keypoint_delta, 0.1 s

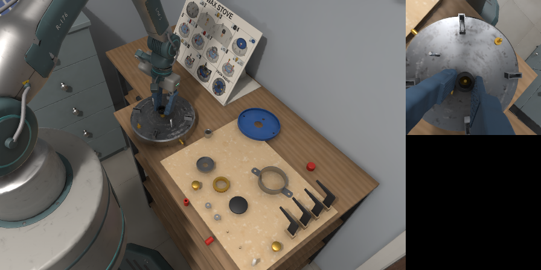R -158 816 771, -16 98 -13, -87 -8 50, 28. Camera 893, 0 78 62, 100 1 0

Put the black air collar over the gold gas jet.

R500505500496501503504501498
